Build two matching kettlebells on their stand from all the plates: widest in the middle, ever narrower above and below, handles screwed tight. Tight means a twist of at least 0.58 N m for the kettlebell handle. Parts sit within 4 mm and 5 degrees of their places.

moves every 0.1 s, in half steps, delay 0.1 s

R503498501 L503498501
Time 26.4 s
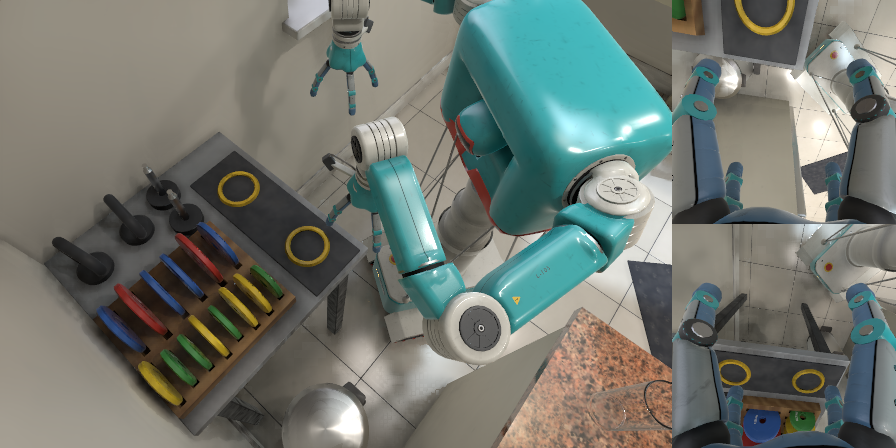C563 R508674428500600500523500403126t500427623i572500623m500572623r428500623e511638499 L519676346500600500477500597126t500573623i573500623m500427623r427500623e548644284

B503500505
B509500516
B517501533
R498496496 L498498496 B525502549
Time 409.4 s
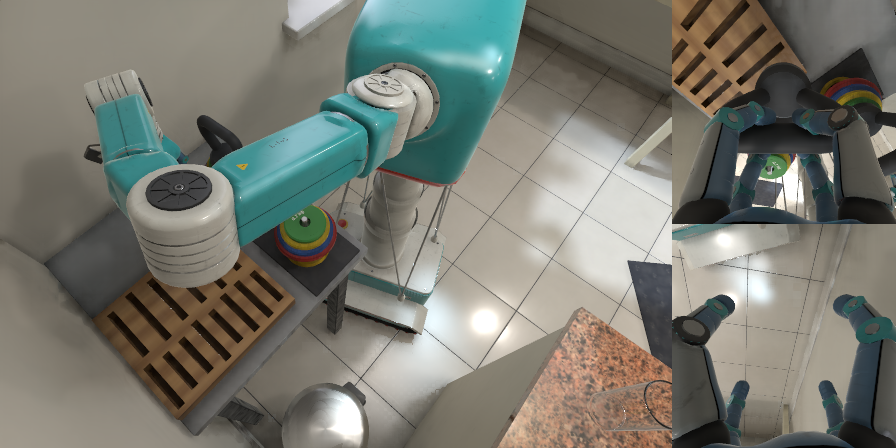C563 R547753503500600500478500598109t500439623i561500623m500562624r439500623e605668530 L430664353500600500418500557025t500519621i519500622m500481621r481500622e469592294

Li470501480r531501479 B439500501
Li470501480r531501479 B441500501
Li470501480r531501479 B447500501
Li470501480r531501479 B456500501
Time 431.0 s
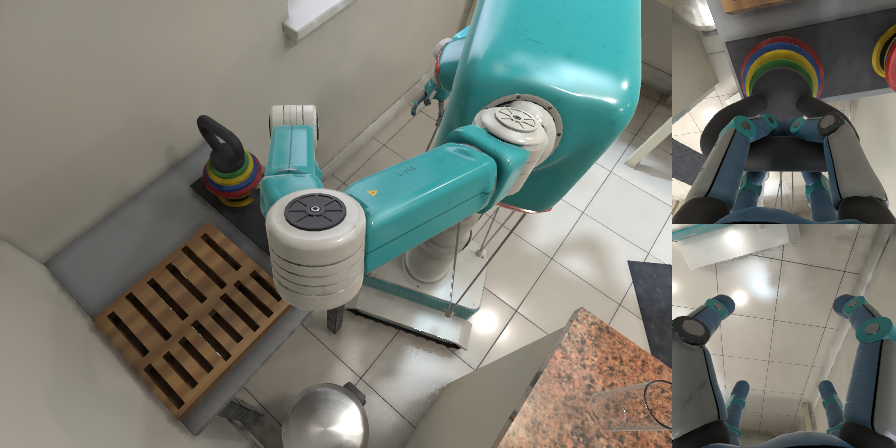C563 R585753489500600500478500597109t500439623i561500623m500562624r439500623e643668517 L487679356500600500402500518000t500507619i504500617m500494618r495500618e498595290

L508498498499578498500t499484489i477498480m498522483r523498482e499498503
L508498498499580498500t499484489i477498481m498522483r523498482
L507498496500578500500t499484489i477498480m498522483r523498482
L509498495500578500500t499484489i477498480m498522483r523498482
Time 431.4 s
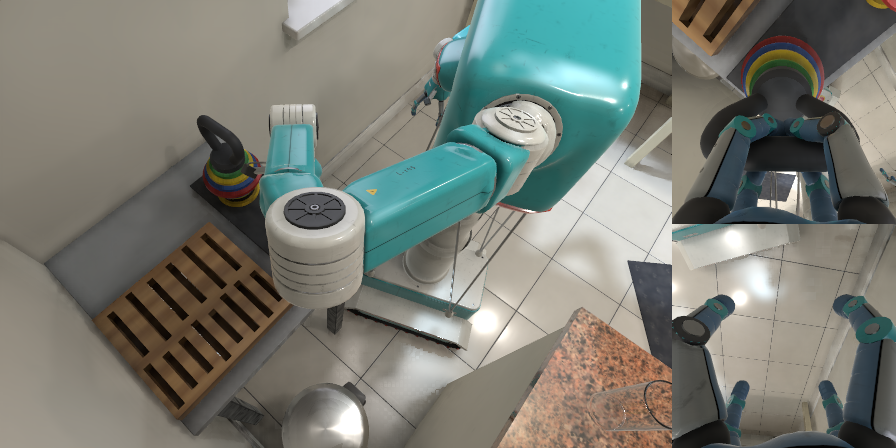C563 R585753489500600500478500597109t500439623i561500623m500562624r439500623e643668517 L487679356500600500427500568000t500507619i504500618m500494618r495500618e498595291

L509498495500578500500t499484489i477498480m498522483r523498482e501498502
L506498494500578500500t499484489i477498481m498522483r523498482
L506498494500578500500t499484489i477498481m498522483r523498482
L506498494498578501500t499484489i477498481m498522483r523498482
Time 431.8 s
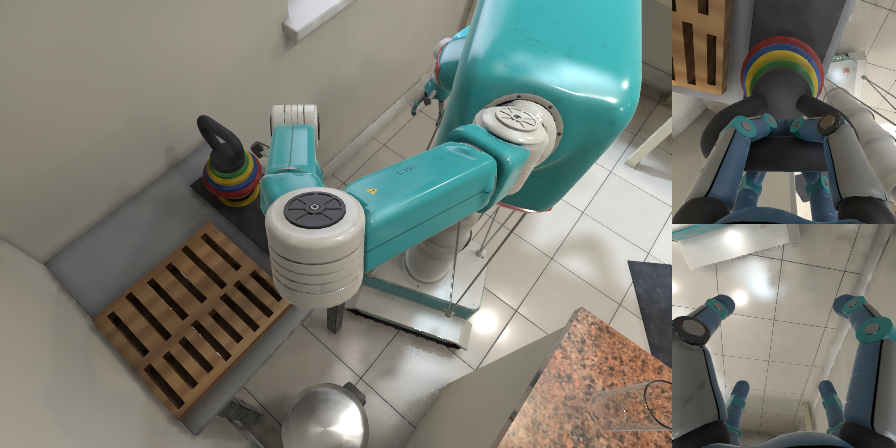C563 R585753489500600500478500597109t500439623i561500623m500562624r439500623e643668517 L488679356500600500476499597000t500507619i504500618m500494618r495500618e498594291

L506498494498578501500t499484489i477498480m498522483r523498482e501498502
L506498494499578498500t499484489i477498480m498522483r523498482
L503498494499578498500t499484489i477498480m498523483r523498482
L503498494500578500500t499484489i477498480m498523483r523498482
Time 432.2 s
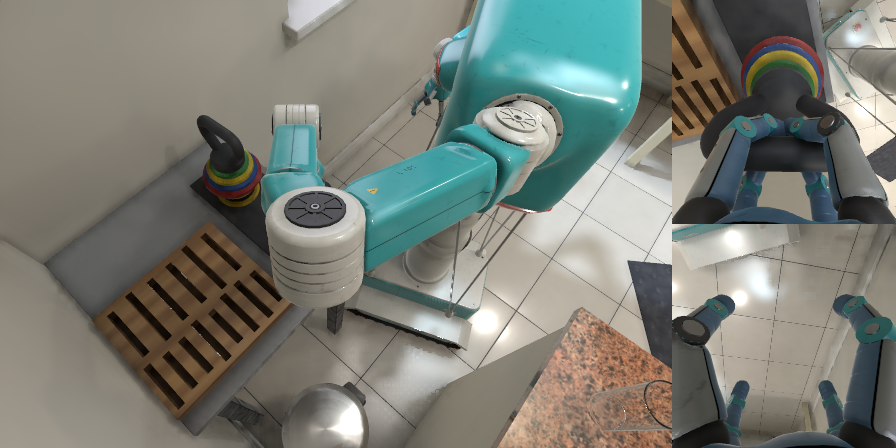C563 R585753489500600500478500597109t500439623i561500623m500562624r439500623e643668517 L488679356500600500532500595000t500507619i504500618m500494618r495500618e498594291

L503498494500578500500i477498480m498523482r523498481e502500499
L502498495500578500500t499484489i477498480m498523482r523498481
L502498495500578500500i477498480m498523482r523498481
L502498495499578498500t499483488i478500482m498522482r523498481e501500502
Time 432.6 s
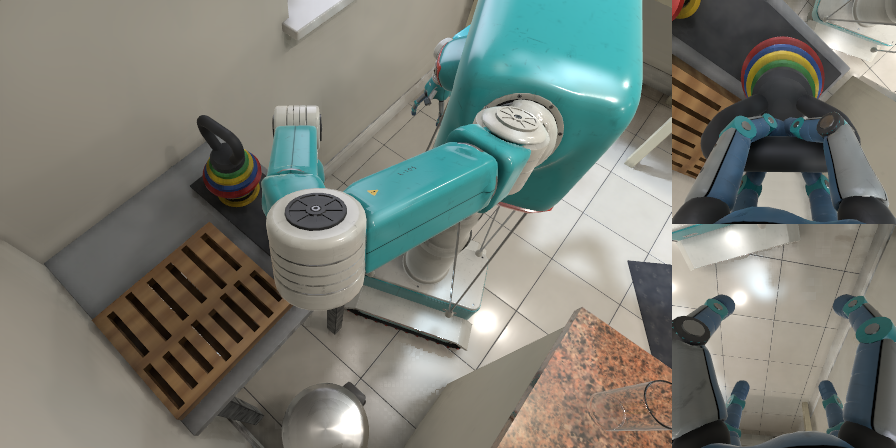C563 R585753489500600500478500597109t500439623i561500623m500562624r439500623e643668517 L488679355499600500578500562000t500507619i504500618m500494619r495500618e498594290

L500500496497578499500t499483488m498523482r523498481
L501500497498578501500t499483488m498523482r523498481
L501498497500578500500t499484488m498523482r523498481e499500503
R500498500 L501498497499578498500t499484488m498523482r523498481
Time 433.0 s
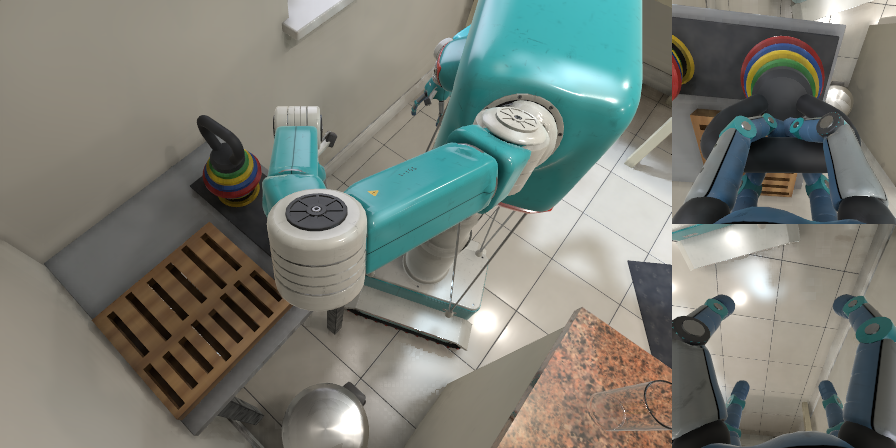C563 R585753489500600500478500597109t500439623i561500623m500562624r439500623e643668517 L488679355499600500600501509000t500507619i504500618m500494619r495500618e498595290

L501498497500576500500t499484488m498523482r523498481
L501498497500576500500t499484488m498523482r523498481e501500502
L500498500500576500500t499484488m498523482r523498481
L500498500500578500500t499484488m498523482r523498481
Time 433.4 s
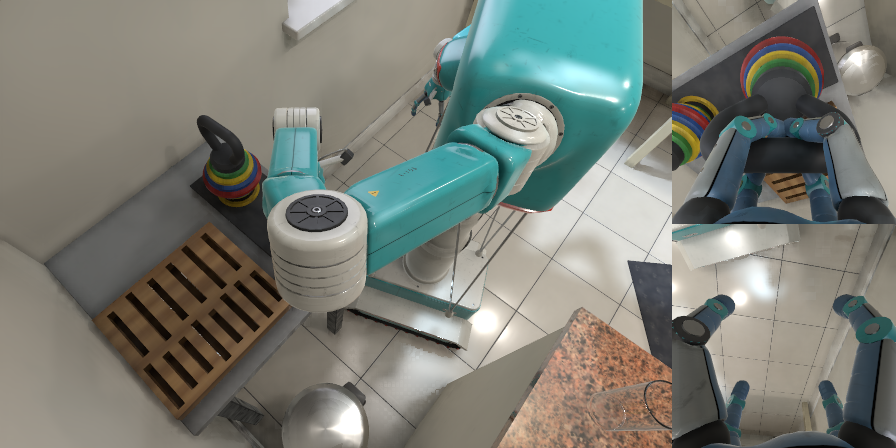C563 R585753489500600500478500597109t500439623i561500623m500562624r439500623e643668516 L488679354499600500589501454000t500507619i504500618m500494619r495500618e498594290

L500498500500578500500t499484488m498523482r523497481
L500498500500576500500t499484488m498523482r523497481e498498505
L501498502500564500500t499484488m498523482r523497481
L501496502500548500500t499484488m498523482r523497481
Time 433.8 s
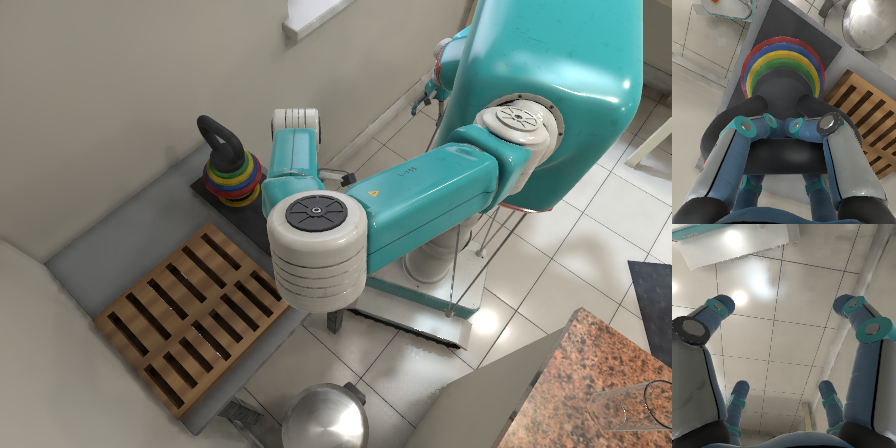C563 R585753489500600500478500597109t500439623i561500623m500562624r439500623e643668516 L487679355500600501551501414000t500507619i504500618m500494619r495500618e498594290

L503496501500528500500t499484488m497523482r523497481
Lt499484488m497523482r523497481
Lt499484488m497523482r523497481
Lt499484488m497523482r523497481
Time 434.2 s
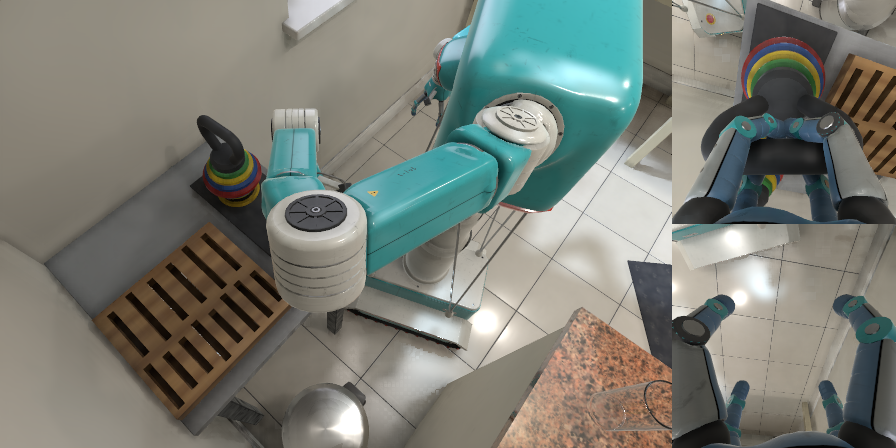C563 R585753489500600500478500597109t500439623i561500623m500562624r439500623e643668516 L487679355500600501535501406000t500507619i504500618m500494619r495500618e498594290

L503502501t499486490i481500485m498520485r520498485
Lt500494497i491500495m499509495r509499495
Lt500501500i501500500m500499500r499500500
Lt500502500i502500500m500498500r498500500
Lt500502499i502500499m500498499r498500499
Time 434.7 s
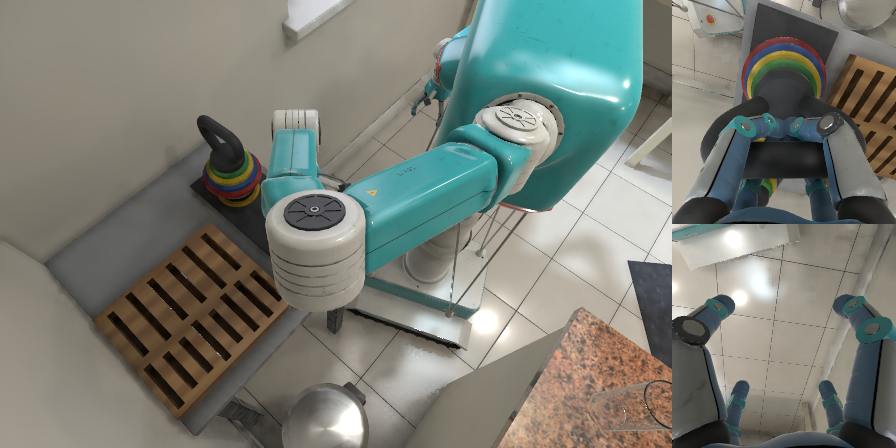C563 R585753489500600500478500597109t500439623i561500623m500562624r439500623e643668516 L487680355500600501535501406003t500508620i505500619m500492620r494500619e498595290

Lt500503500i503500500m500497500r497500500
Lt500512502i514500503m500488502r487500503
Lt500522503i524500504m500478503r477500504
Lt500520503i524500504m500479503r477500504
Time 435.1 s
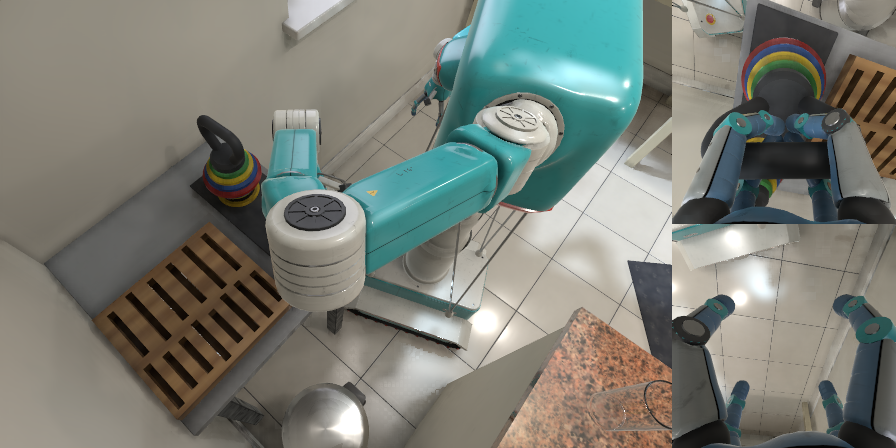C563 R585753489500600500478500597109t500439623i561500623m500562624r439500623e643668516 L487680355500600501535501406013t500514620i510500619m500487620r489500619e498595290

Lt500513501i517500502m500485502r483500502
Lt500506501i509500501m500492501
Lm500496500
Li502500500r498500500
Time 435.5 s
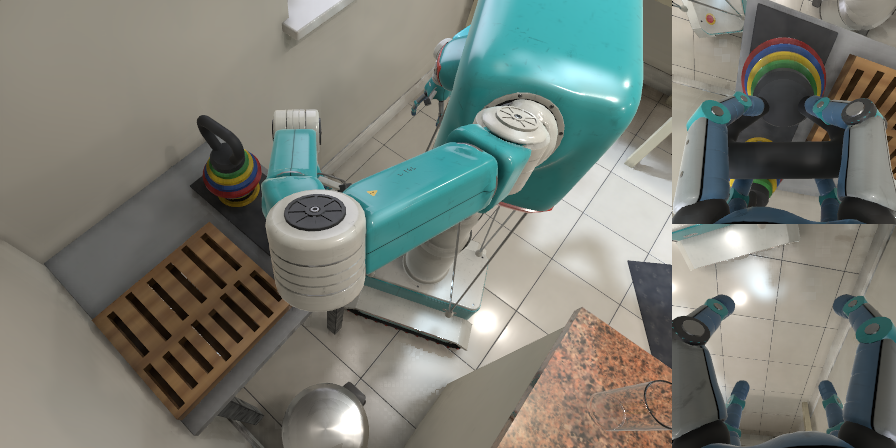C563 R585753489500600500478500597109t500439623i561500623m500562624r439500623e643668516 L487680355500600501535501406054t500534623i533500623m500467623r467500623e498595290

L500486500t500501500m500498500
L500470500i501500500r499500500
L501442502
L501418502498496501500
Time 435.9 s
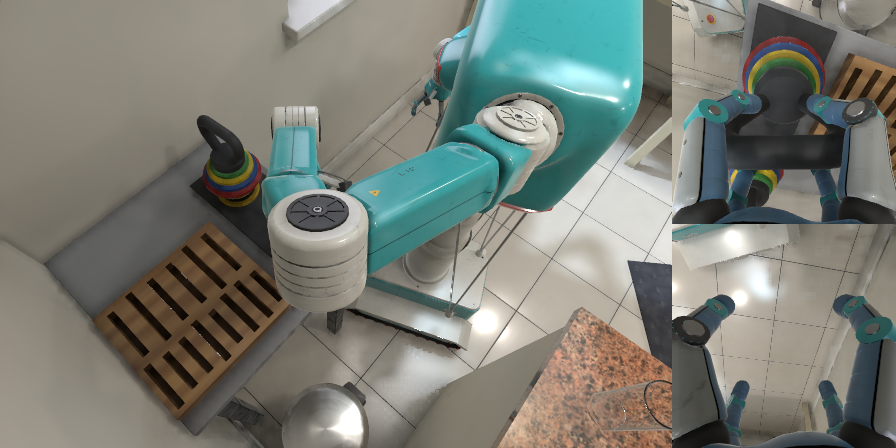C563 R585753489500600500478500597109t500439623i561500623m500562624r439500623e643668516 L487677355500600501535501406058t500536623i535500623m500465623r465500623e499593290

L501434502500464500500e518470495
L500470500499424498500
L499494498499402498500
L499498498500396500500
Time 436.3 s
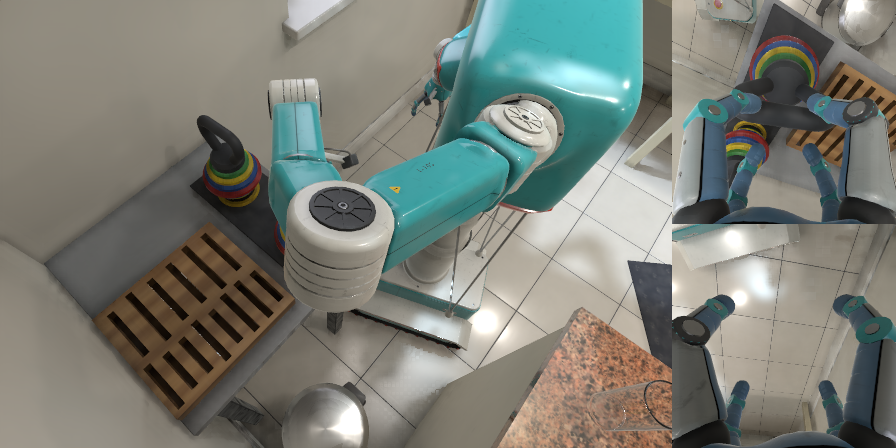C563 R585753489500600500478500597109t500439623i561500623m500562624r439500623e643668517 L487666355500600500560500420058t500536623i535500623m500464623r465500623e502588288

L502498499500396500500e503494501
L502496499500396500500
L500496500500394500500
L500498500500394500500e501494502
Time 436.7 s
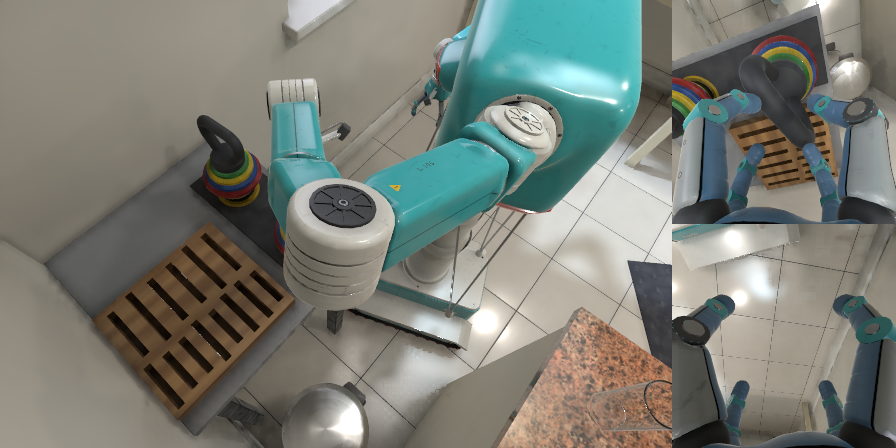C563 R585753489500600500478500597109t500439623i561500623m500562624r439500623e643669517 L488666355500600500599500485058t500536623i535500623m500464623r465500623e502588289

L502498499500396500500
L503496501501396502500
L502496499500394500500
L500496500500394500500e499492503
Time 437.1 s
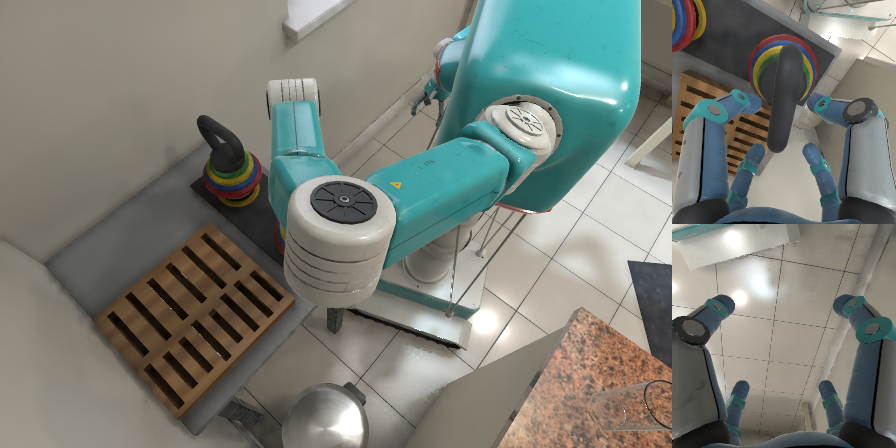C563 R585753489500600500478500597109t500439623i561500623m500562624r439500623e643669517 L488666355500600500580500559058t500536623i535500623m500464623r465500623e502587289

L500496500500396500500
L502496499500396500500
L502498499500394500500
L500498500500396500500e502492504
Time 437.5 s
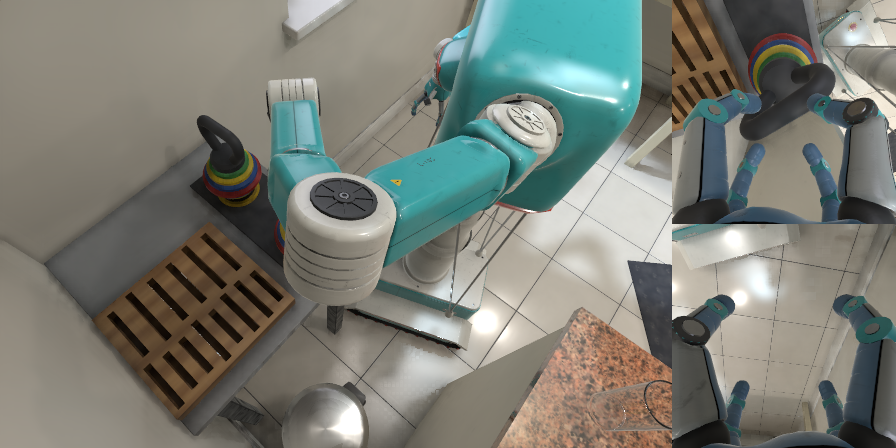C563 R585753489500600500478500597109t500439623i561500623m500562624r439500623e643668517 L488666355500600500515500599058t500536623i535500623m500464623r465500623e502586289

L500498500500396500500
L500496500500396500500
L502496499500394500500
L502498499500394500500e500492504
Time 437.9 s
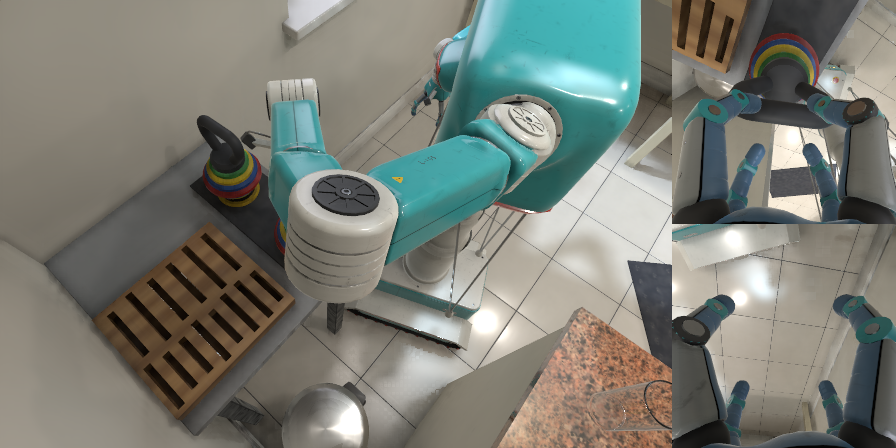C563 R585753489500600500478500597109t500439623i561500623m500562624r439500623e643669517 L488666355500600500441500581058t500536623i535500623m500464623r465500623e503585289

L502496499498396501500
L500496500498396501500
L500496500500394500500
L500498500500396500500e501494502
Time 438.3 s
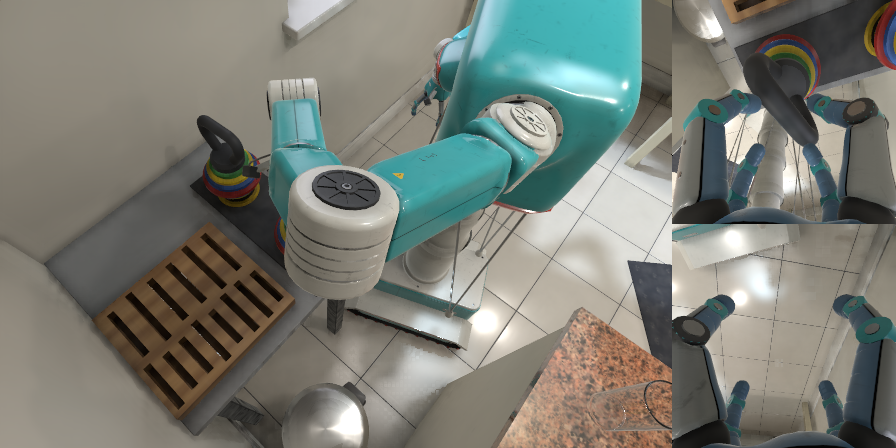C563 R585753489500600500478500597109t500439623i561500623m500562624r439500623e643668517 L488666356500600500401500515058t500536623i535500623m500464623r465500623e503584290

L502500499500430500500
L503506501500472500500
L502518499
L502530499
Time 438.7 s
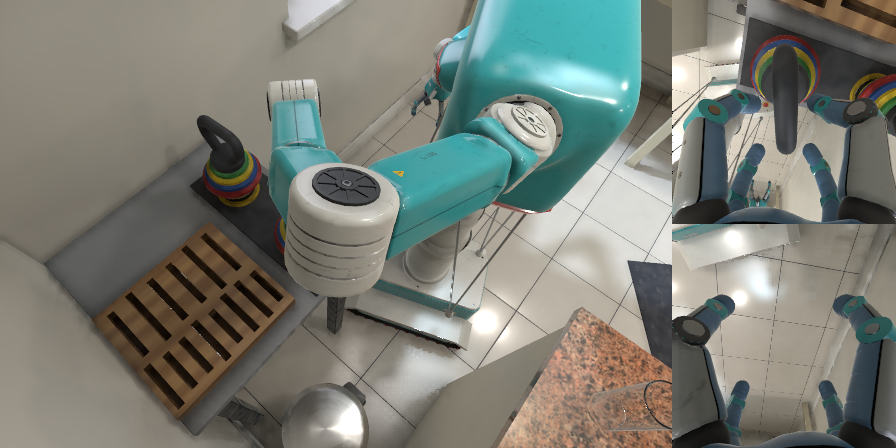C563 R585753489500600500478500597109t500439623i561500623m500562624r439500623e643669517 L488667356500600500407500464058t500536623i535500623m500464623r465500623e503584290

L500532500
L500528500
L500514500
hold
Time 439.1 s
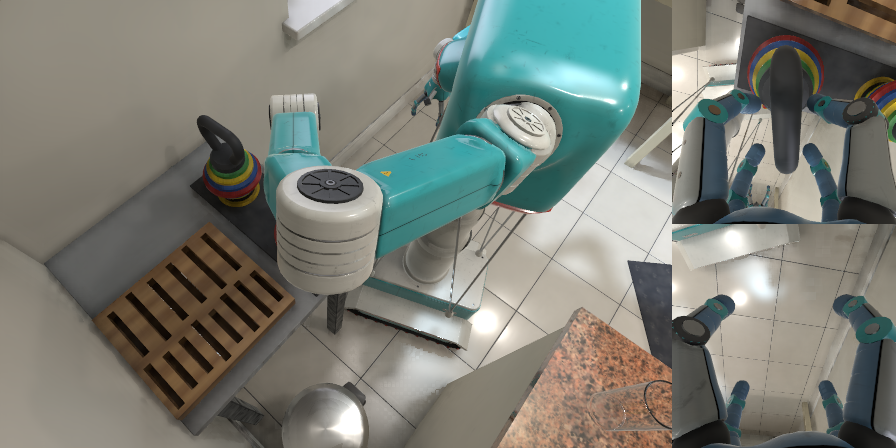C563 R585753489500600500478500597109t500439623i561500623m500562624r439500623e643669517 L488674356500600500407500464058t500536623i535500623m500464623r465500623e500587292

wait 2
L500498500
L500496500t500495500i496500500m500505500r505500500
L498494501
L497492499t500489500i490500500m500511500r511500500
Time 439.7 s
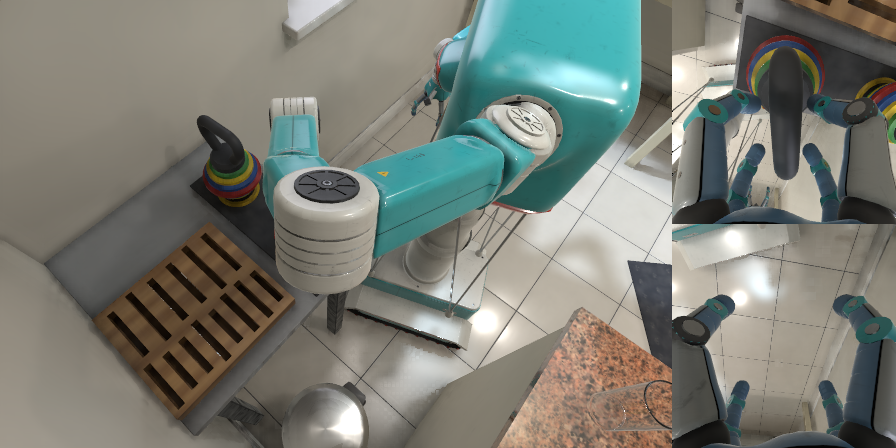C563 R585753489500600500478500597109t500439623i561500623m500562624r439500623e643669517 L487674356500600500407500464056t500535623i535500623m500465623r465500623e500587292

Lt500494498i492500498m500508498r508500498
L500496500t500498500i499500500m500501500r501500500
Lt500498500i498500500m500502500r502500500
Lt500489497i485500495m500515495r515500495
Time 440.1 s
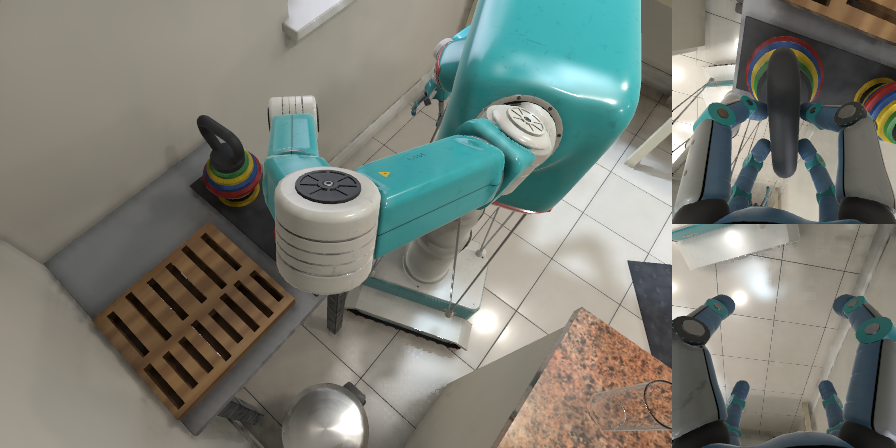C563 R585753489500600500478500597109t500439623i561500623m500562624r439500623e643669517 L487674356500600500407500464039t500526622i527500622m500474622r474500622e500587292

Lt500479490i472500486m500529486r529500486
Lt500478488i470500482m500530482r531500482
Lt500484492i477500488m500523488r524500487
Lt500488495i482500492m500518492r518500491
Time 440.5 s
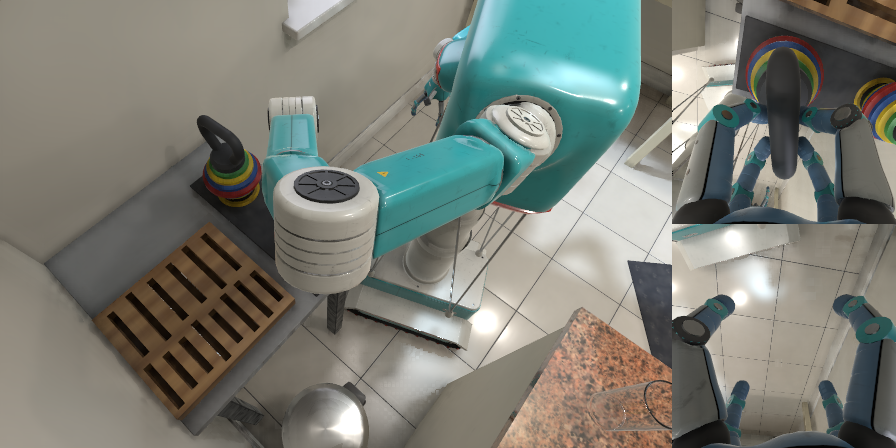C563 R585753489500600500478500597109t500439623i561500623m500562624r439500623e643669517 L487674356500600500407500464029t500521621i522500621m500478621r478500621e500587292

Lt500490496i485500494m500515494r515500493
Lt500492497i487500495m500513495r514500494
Lt500493497i489500496m500511495r512500495
Lt500494497i491500496m500510496r510500496
Lt500495498i492500497m500508497r509500497
Lt500496498i493500497m500507497r508500497
L500492500
Lr508500497
Lt500494498i492500497m500509497r509500496
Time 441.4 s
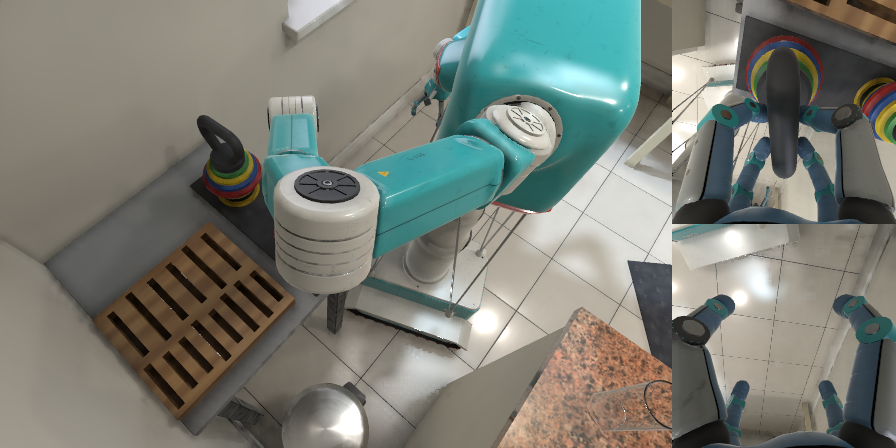C563 R585753489500600500478500597109t500439623i561500623m500562624r439500623e643669517 L487674356501600500407500464032t500523622i523500622m500477622r477500622e500587292

Li491500497m500510496r510500496
hold
L500494500501502502500t500495498m500509497
L500494500501514502500i492500497m500508497r508500497
L500492500500530500500t500496498i493500497m500507497
L500492500500550500500r507500497e501494502
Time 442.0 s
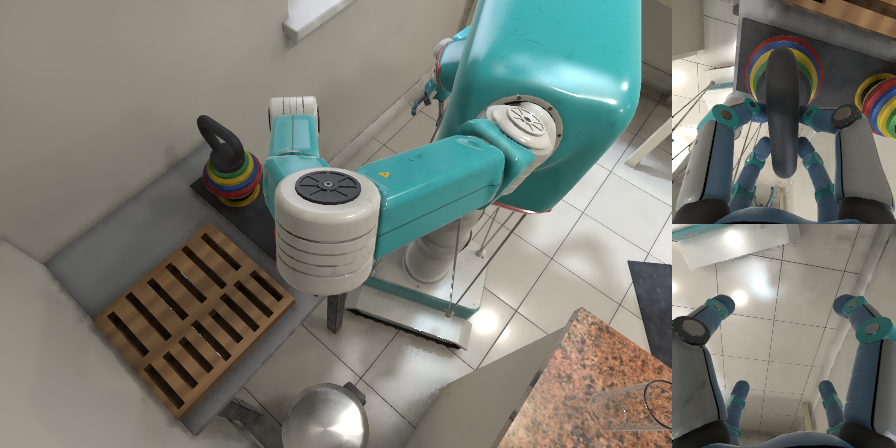C563 R585753489500600500478500597109t500439623i561500623m500562624r439500623e643669517 L487674356500600500404500471032t500522622i523500622m500477622r477500622e500587292

L500494500500568500500t500497499i494500498m500506498
L500494500500578500500t500496499i493500498
L499492498500578500500i492500497m500508497r509500496
L500494500500578500500
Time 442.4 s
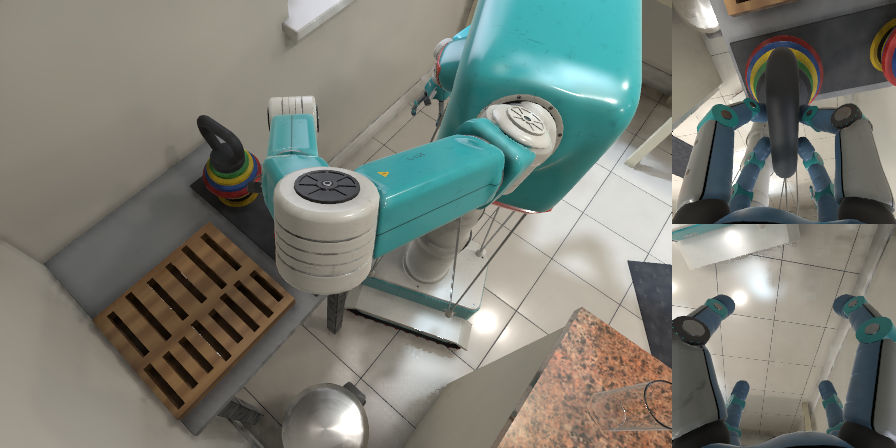C563 R585753489500600500478500597109t500439623i561500623m500562624r439500623e643668517 L487674356500600500402500521032t500522622i524500622m500477622r477500622e500587292

L500494500500580500500i494500497m500507497r507500497e501498502
L500494500500580500500t500497499i495500498m500505498r506500498
L502494499501578502500t500498499
L502494499501580502500m500504498r506500498
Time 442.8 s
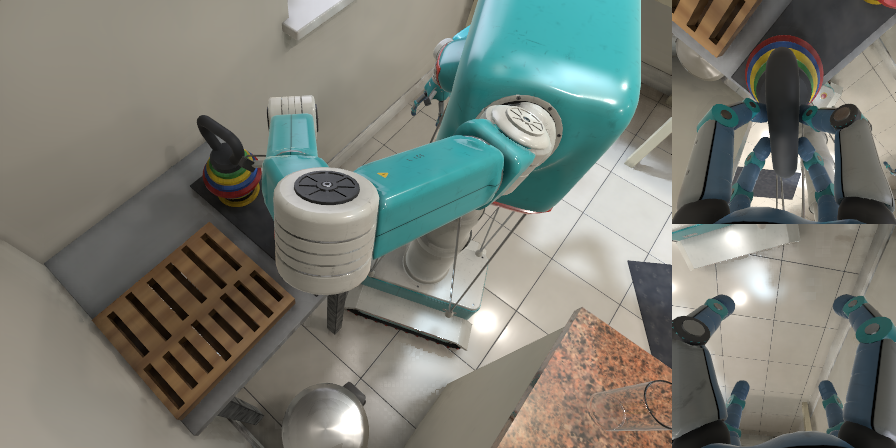C563 R585753489500600500478500597109t500439623i561500623m500562624r439500623e643669517 L487674356500600500430500572032t500523622i524500622m500477622r476500622e500587292

L502494499500580500500i496500499e500498500
L502494499498580501500t500497498i495500498m500505498
L502494499498578501500t500496498i494500498m500506498r508500497
L501494497500578500500t500495498i493500497
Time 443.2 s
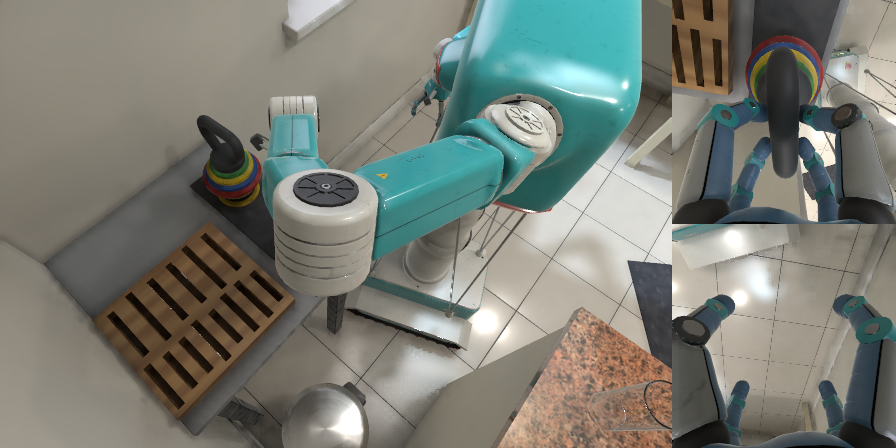C563 R585753489500600500478500597109t500439623i561500623m500562624r439500623e643668517 L487674355499600500482500598033t500523622i524500622m500477622r476500622e500588292

L499494498500578500500t500494498i490500497m500509497r511500496e502498499
L499494498500580500500t500493497i490500496m500509496r512500495
L499494498500580500500r511501495
L499494498500580500500t500495498i492501497m500507497r510501496
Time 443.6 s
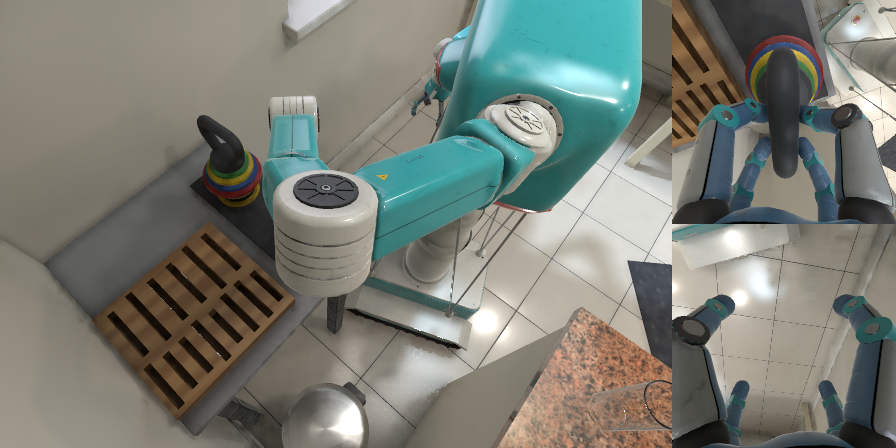C563 R585753489500600500478500597109t500439623i561500623m500562624r439500623e643668517 L487674355500600500540500592031t500523622i523500622m500478622r477500622e499588292

L499494498500580500500r509501496
L499492498500578500500i493501497r509501496e503496501
L499492498500578500500i493501497r509501496
L499492498500578500500i493501497m499506498r509501496
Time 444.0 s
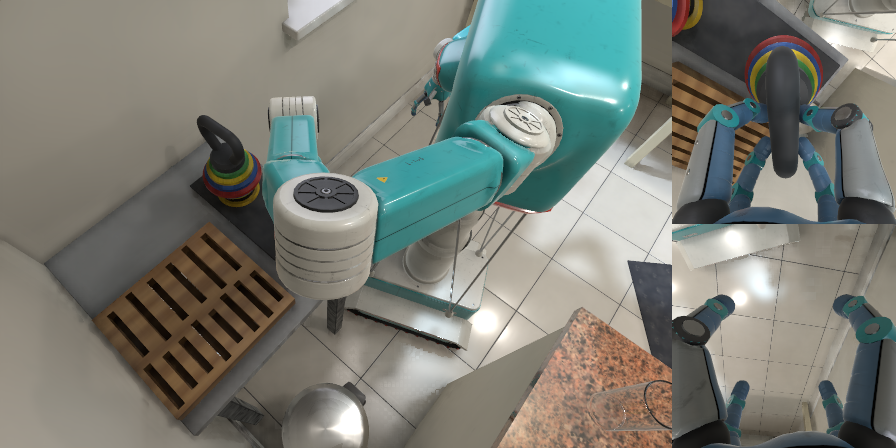C563 R585753489500600500478500597109t500439623i561500623m500562624r439500623e643669517 L487674355500600500584500554032t500523622i523500622m500478622r476500622e500589291

L499494498500578500500i492501497r509501496
L499494498500580500500e500496500
L499494498498578501500
L499494498499578503500
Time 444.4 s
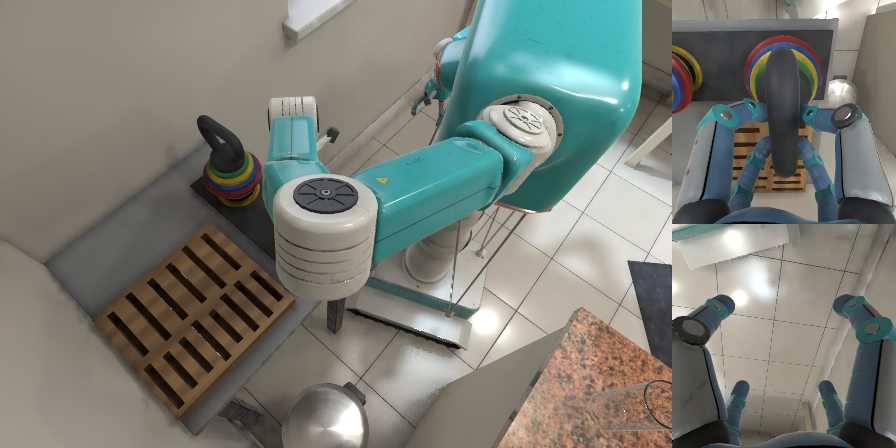C563 R585753489500600500478500597109t500439623i561500623m500562624r439500623e643668517 L487674355500600500600500498032t500523622i524500622m500478622r477500622e499589291

L499494498500578500500
L499494498500580500500
L499494498500580500500e502496499
L499492498500580500500
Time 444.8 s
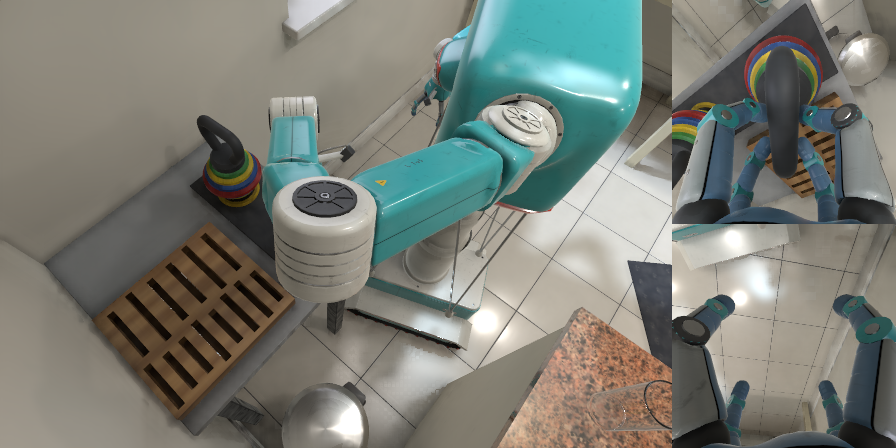C563 R585753489500600500478500597109t500439623i561500623m500562624r439500623e643668517 L487674355500600500582500443032t500522622i524500622m500477622r477500622e499590291

L499494498500578500500
L499494498500566500500
L499492498500548500500i491501496m499507497r509501496
L499492498501528502500i492501497m499507497r509501497
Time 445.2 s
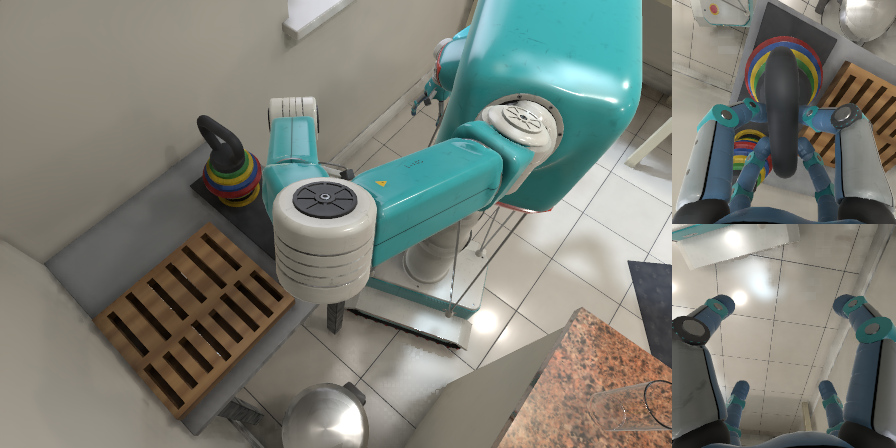C563 R585753489500600500478500597109t500439623i561500623m500562624r439500623e643668517 L487674355500600500543500410032t500522622i524500622m500477622r477500622e499590291

Li492501497m499507497r509501497
L499494498498502501500i492501497m499507497r509501497
Li492501496m499507497r508501496
Lt500496499i492501497r508501497
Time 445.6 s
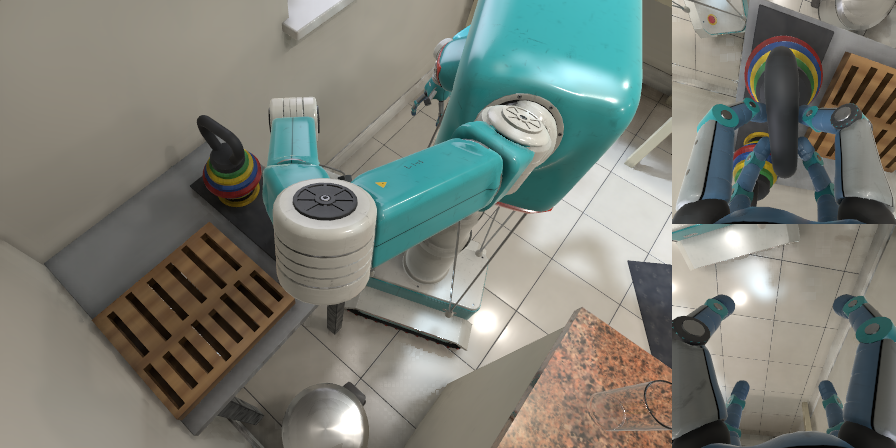C563 R585753489500600500478500597109t500439623i561500623m500562624r439500623e643668517 L487674355500600500535500406032t500522622i524500622m500477622r477500622e499590291

Lt500497499i493501497m499506498r507501497
Lt500499499i497500499m500502499r503500499
Lt500501500i501500500m500499500r499500500
Lt500502500i502500500m500498500r498500500
Lt500503500i503500500m500497500r497500500
L500494500t500504500i504500500m500496500r496500500
Lt500509500i509500500m500490500r490500500
Lt500509501i510500501m500489501r491500501
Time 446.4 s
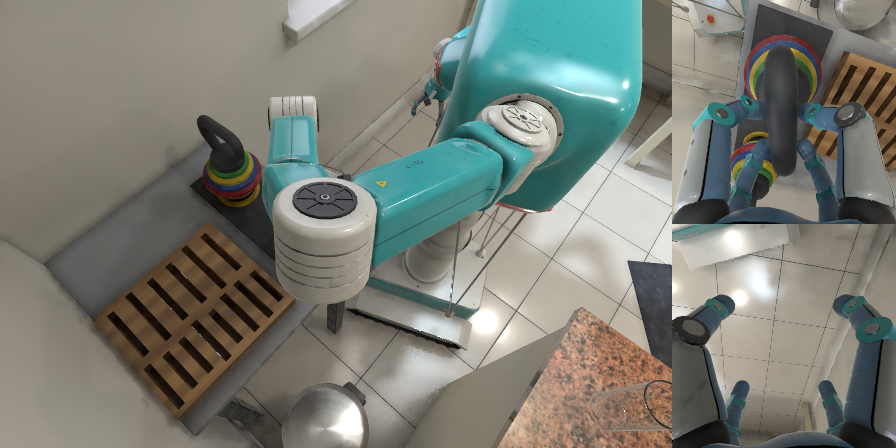C563 R585753489500600500478500597109t500439623i561500623m500562624r439500623e643668517 L486674355500600500535500406039t500526622i528500622m500473622r474500622e499590291

Li506500501m500493501
hold
Lt500502500
L502486499r499500500
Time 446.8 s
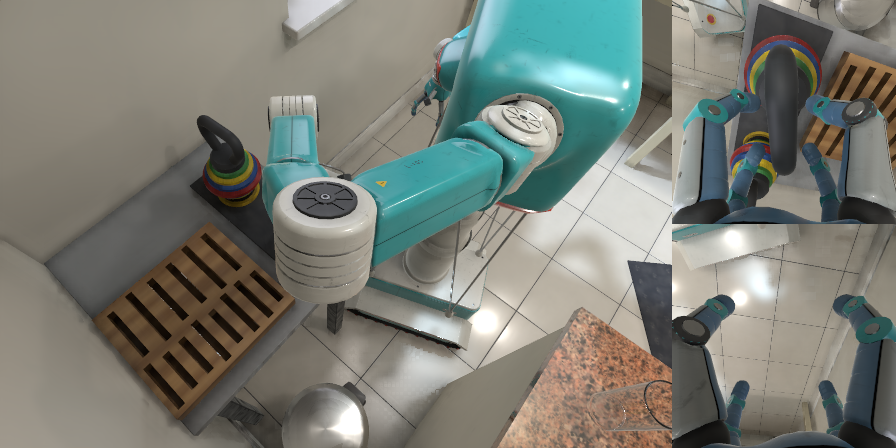C563 R585753489500600500478500597109t500439623i561500623m500562624r439500623e643668517 L486674355500600500535500406057t500535623i536500623m500464623r465500623e499590291

L500472500
L500460500
L500454500500498500500e515478494
L503466501500466500500
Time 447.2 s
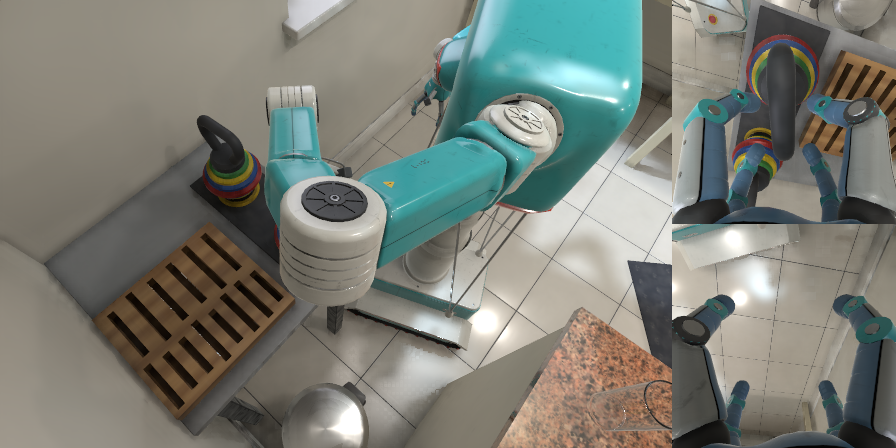C563 R585753489500600500478500597109t500439623i561500623m500562624r439500623e643668517 L486668355500600500536500407058t500536623i536500623m500464623r465500623e501588290

L503484501500424500500
L500494500500400500500
L499498498500396500500e501494502
L502498499500396500500
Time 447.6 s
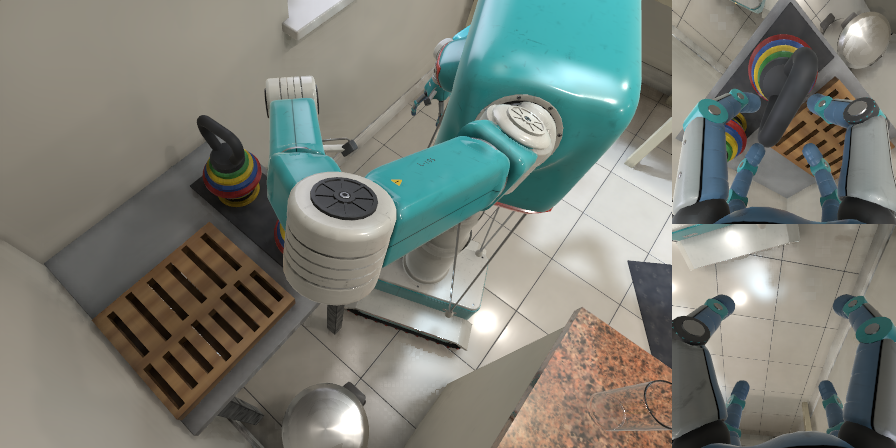C563 R585753489500600500478500597109t500439623i561500623m500562624r439500623e643668517 L486665355500600500581500441058t500536623i536500623m500464623r465500623e502586289

L502496499501396502500
L500496500501394502500e501494502
L500498500502396499500
L501498502502396499500
